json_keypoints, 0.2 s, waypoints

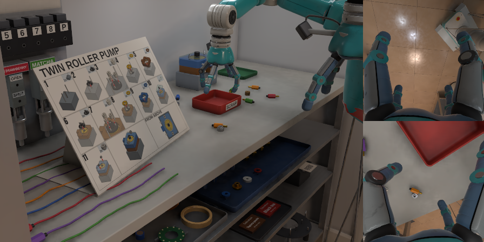R 454 -336 106, -1 -1 -100, -78 63 0, 89, tips 0 -53 123, 96 0 108, 0 49 123, -96 0 109. L 418 280 266, 0 0 -100, 0 -100 0, 126, tips 0 73 123, 73 0 123, 0 -73 123, -73 0 123. Base. Camera 808 845 484, -18 -91 -37, -98 19 1
{"right": {"points": [454.7, -335.4, 226.2, 496.2, -370.3, 106.1, 411.9, -301.6, 106.2], "thumb": [0.0, -53.3, 123.3], "index": [96.2, 0.0, 108.3], "middle": [0.0, 48.9, 123.5], "ring": [-95.9, 0.0, 108.9]}, "left": {"points": [418.3, 279.9, 385.6, 418.3, 206.8, 265.6, 418.1, 352.9, 265.5], "thumb": [0.0, 72.7, 123.1], "index": [72.8, 0.0, 123.1], "middle": [0.0, -72.8, 123.1], "ring": [-72.8, 0.0, 123.1]}, "base": [0.0, 0.0, 0.000]}

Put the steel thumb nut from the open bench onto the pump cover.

{"right": {"points": [457.1, -326.2, 220.7, 492.0, -356.4, 100.7, 421.8, -295.9, 100.8], "thumb": [0.0, -46.3, 123.3], "index": [95.7, 0.0, 108.8], "middle": [0.0, 37.9, 123.5], "ring": [-96.2, 0.0, 108.6]}, "left": {"points": [419.1, 280.0, 385.2, 418.9, 206.9, 265.2, 418.9, 353.0, 265.2]}, "base": [-0.5, 0.0, -0.001]}
